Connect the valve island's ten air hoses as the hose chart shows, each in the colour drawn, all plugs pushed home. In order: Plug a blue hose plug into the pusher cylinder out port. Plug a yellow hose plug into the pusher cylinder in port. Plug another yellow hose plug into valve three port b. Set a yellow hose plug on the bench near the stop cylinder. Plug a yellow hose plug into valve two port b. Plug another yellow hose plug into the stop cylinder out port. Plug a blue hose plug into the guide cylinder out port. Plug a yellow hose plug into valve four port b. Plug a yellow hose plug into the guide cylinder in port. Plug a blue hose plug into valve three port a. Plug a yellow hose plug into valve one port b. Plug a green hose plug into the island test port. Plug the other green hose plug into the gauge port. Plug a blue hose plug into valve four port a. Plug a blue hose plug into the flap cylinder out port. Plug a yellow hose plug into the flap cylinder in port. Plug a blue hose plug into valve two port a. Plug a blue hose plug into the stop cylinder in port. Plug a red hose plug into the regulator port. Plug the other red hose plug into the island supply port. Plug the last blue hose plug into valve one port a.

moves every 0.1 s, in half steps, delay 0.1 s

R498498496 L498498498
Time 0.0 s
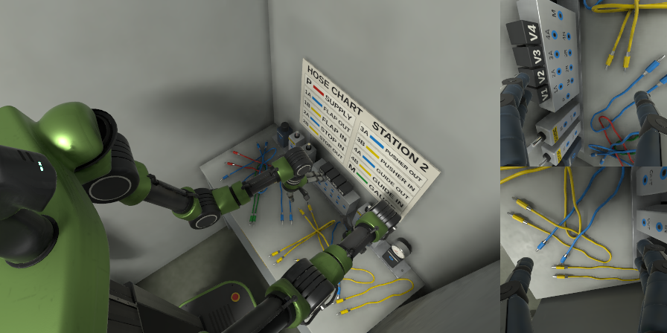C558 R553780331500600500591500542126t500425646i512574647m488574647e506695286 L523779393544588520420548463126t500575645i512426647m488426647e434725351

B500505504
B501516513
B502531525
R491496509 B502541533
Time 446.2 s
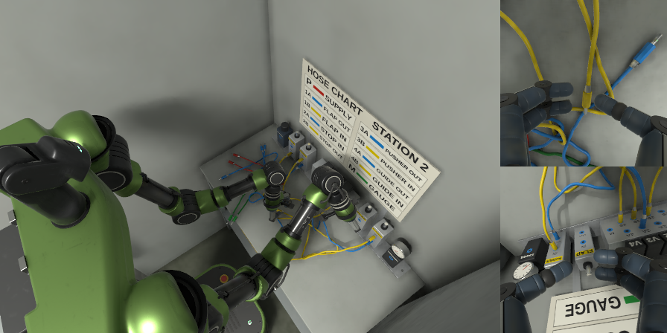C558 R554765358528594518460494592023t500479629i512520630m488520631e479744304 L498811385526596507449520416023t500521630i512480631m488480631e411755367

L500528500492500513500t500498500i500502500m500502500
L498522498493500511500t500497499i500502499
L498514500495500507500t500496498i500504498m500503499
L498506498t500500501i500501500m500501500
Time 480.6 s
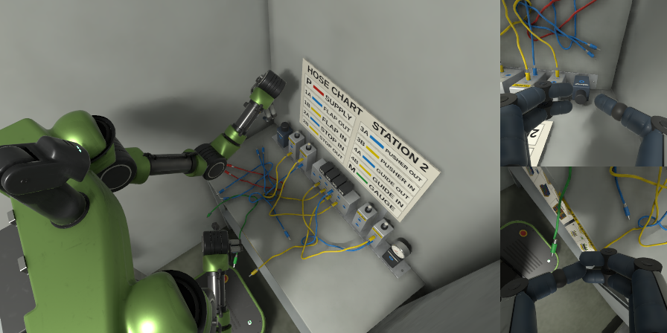C558 R452788339542587526590456505000t500494624i512504627m488504628e446756243 L485751465500600500446500584024t500521630i512480631m488480631e435733400

R508480497514488466500t500499505m500500503
R512474499510486465500t500501504
R514468500506484465500t500501499i500498499m500499499
R518462500500484466500t500505496i500495497m500495497
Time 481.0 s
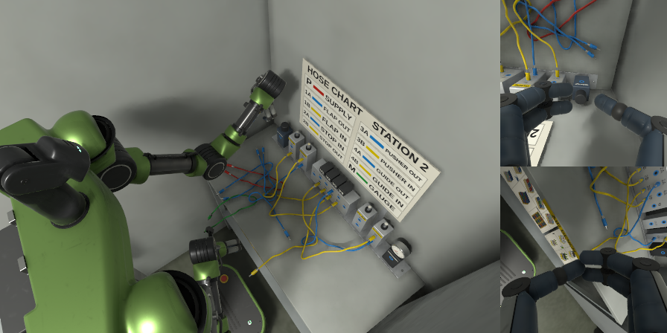C558 R455784339557574536577437507000t500493629i512505630m488505631e451754238 L485751465500600500446500584024t500521630i512480631m488480631e435733400

R520458498498482466500t500507494i500493496m500493496
R522456499496482466500t500507496
R524456499494482467500
R524456501494484467500
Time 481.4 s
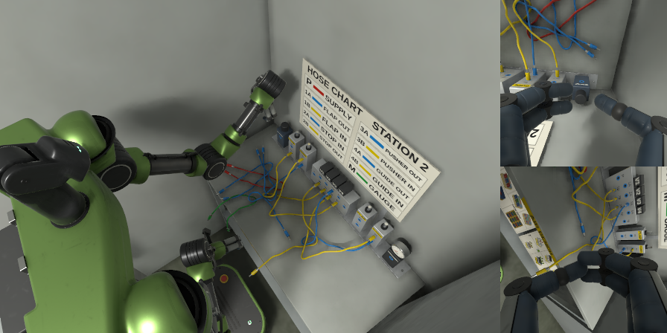C558 R459776339566561543561422516000t500496627i512502629m488502629e453754239 L485751465500600500446500584024t500521630i512480631m488480631e435733400

R524456501494486465500t500505497i500496498
R525456505492486465500
R527454505492486465500m500496498
R529452506492488465500
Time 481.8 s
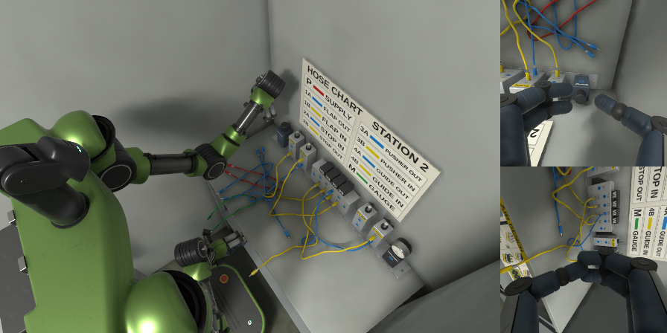C558 R464768340574548547541412525000t500496627i512502629m488502629e454755241 L485751465500600500446500584024t500521630i512480631m488480631e435733400

R529452506491490463500
R529450506491490463500
R529450508489490463500
R532450510489492463500
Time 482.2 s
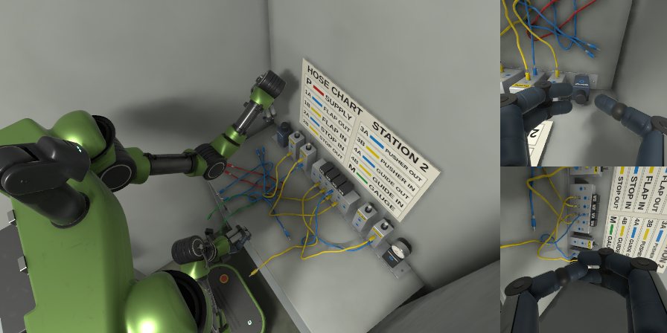C558 R469759342579534551519407533000t500496627i512502629m488502629e453755243 L485751465500600500446500584024t500521630i512480631m488480631e435733400

R534450512489494463500
R538448511487494463500
R540444513486494466500
R540440513484494466500
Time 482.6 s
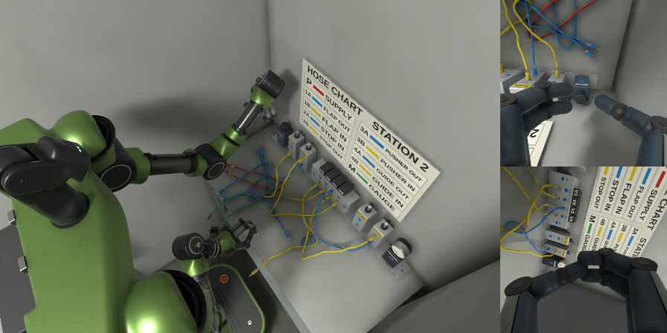C558 R476749344582520553496408540000t500496627i512502629m488502629e452756246 L485751465500600500446500584024t500521629i512480631m488480631e435733400

R540438515482496468500
R542436515478496470500
R544434515477498475500
R546434512475498479500
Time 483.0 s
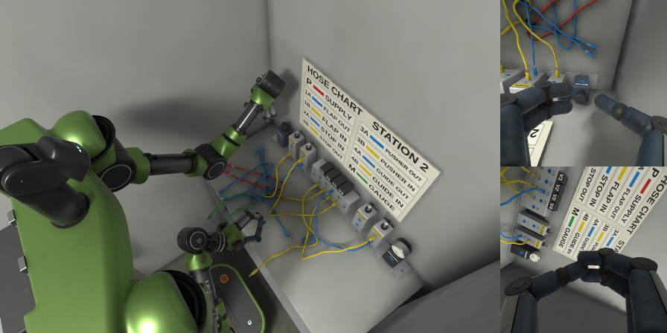C558 R484738347583510554477417550000t500496627i512502629m488502629e449757250 L485751465500600500446500584024t500521630i512480631m488480631e435733400

R546434512473498481500
R546436512472498483500
R546434512470498486500
R546434512470498490500
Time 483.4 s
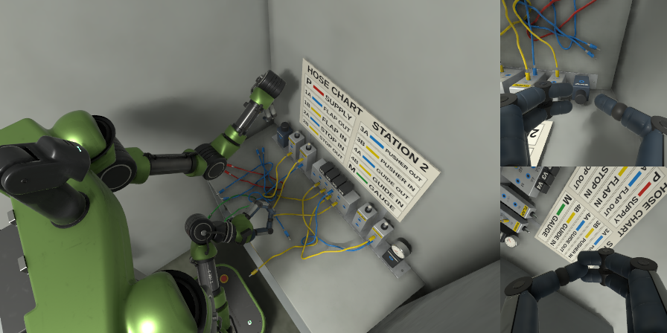C558 R492726350583509554467430563000t500496627i512502629m488502629e446758260 L485751465500600500446500584024t500521630i512480631m488480631e435733400

R548436514469496492500
R548436516469496494500
R548434516467496494500
R548430514467496496500
